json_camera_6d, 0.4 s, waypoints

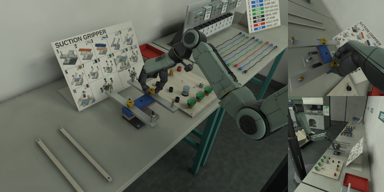R 33 -29 943, -9 76 65, -99 -14 3, 20, tips 18 37 148, 31 77 150, 8 75 149, -13 49 75. Base. Camera 669, 6 -78 -62
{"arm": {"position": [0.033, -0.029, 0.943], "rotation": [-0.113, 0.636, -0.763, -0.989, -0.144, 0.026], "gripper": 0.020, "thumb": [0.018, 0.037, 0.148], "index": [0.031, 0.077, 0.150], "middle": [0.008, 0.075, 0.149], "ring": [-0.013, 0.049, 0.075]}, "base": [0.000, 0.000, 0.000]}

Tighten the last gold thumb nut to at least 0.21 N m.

{"arm": {"position": [0.033, -0.029, 0.941], "rotation": [-0.638, 0.475, -0.607, -0.767, -0.464, 0.443], "gripper": 0.006, "thumb": [0.021, 0.045, 0.146], "index": [0.030, 0.071, 0.148], "middle": [0.008, 0.071, 0.148], "ring": [-0.013, 0.050, 0.071]}, "base": [0.000, 0.000, 0.000]}
